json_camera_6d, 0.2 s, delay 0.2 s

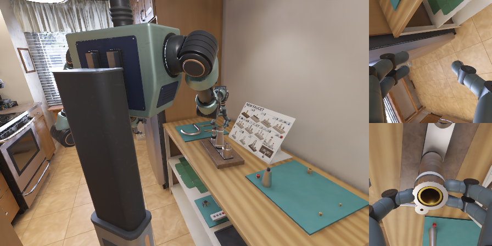R 229 37 1133, 6 96 29, 87 -19 45, 35, tips 0 -28 129, 12 25 130, -12 25 130. L -291 30 1222, 21 41 89, -19 91 -37, 60, tips 0 39 145, 12 -38 147, -12 -38 146. Base. Camera 1498, -5 -93 -37
{"right": {"position": [0.229, 0.037, 1.133], "rotation": [-0.483, -0.226, 0.846, 0.874, -0.185, 0.450], "gripper": 0.035, "thumb": [0.000, -0.028, 0.129], "index": [0.012, 0.025, 0.130], "middle": [-0.012, 0.025, 0.130]}, "left": {"position": [-0.291, 0.030, 1.222], "rotation": [0.960, 0.091, -0.264, -0.189, 0.908, -0.373], "gripper": 0.060, "thumb": [0.000, 0.039, 0.145], "index": [0.012, -0.038, 0.147], "middle": [-0.012, -0.038, 0.146]}, "base": [0.000, 0.000, 0.000]}

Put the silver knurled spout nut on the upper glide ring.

{"right": {"position": [0.230, 0.036, 1.134], "rotation": [-0.179, -0.280, 0.943, 0.983, -0.079, 0.164], "gripper": 0.020, "thumb": [0.000, -0.020, 0.127], "index": [0.012, 0.019, 0.128], "middle": [-0.012, 0.018, 0.127]}, "left": {"position": [-0.291, 0.030, 1.222], "rotation": [0.960, 0.092, -0.263, -0.189, 0.908, -0.374], "gripper": 0.060, "thumb": [0.000, 0.039, 0.145], "index": [0.012, -0.038, 0.147], "middle": [-0.012, -0.038, 0.146]}, "base": [0.000, 0.000, 0.000]}
